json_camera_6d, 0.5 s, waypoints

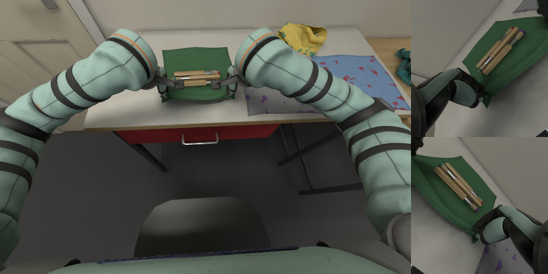R 76 -135 460, -1 47 88, -6 -88 47, 0, tips 14 38 102, 18 47 105, 4 43 104. L -121 -127 451, 0 47 88, 6 88 -47, 0, tips 14 -36 102, 17 -47 105, 5 -42 103. Base. Head -3 52. Camera 1243, 1 -41 -91
{"right": {"position": [0.076, -0.135, 0.460], "rotation": [-0.998, 0.051, -0.039, -0.064, -0.882, 0.467], "gripper": 0.000, "thumb": [0.014, 0.038, 0.102], "index": [0.018, 0.047, 0.105], "middle": [0.004, 0.043, 0.104]}, "left": {"position": [-0.121, -0.127, 0.451], "rotation": [0.998, -0.047, 0.030, 0.055, 0.882, -0.468], "gripper": 0.000, "thumb": [0.014, -0.036, 0.102], "index": [0.017, -0.047, 0.105], "middle": [0.005, -0.042, 0.103]}, "base": [0.000, 0.000, 0.000], "head": [-0.058, 0.902]}

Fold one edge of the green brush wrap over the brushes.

{"right": {"position": [0.077, -0.134, 0.462], "rotation": [-0.998, 0.051, -0.039, -0.063, -0.882, 0.467], "gripper": 0.000, "thumb": [0.018, 0.063, 0.086], "index": [0.017, 0.025, 0.094], "middle": [0.004, 0.035, 0.099]}, "left": {"position": [-0.121, -0.127, 0.451], "rotation": [0.998, -0.047, 0.030, 0.055, 0.883, -0.466], "gripper": 0.000, "thumb": [0.017, -0.064, 0.086], "index": [0.016, -0.025, 0.093], "middle": [0.004, -0.036, 0.099]}, "base": [0.000, 0.000, 0.000], "head": [-0.058, 0.902]}
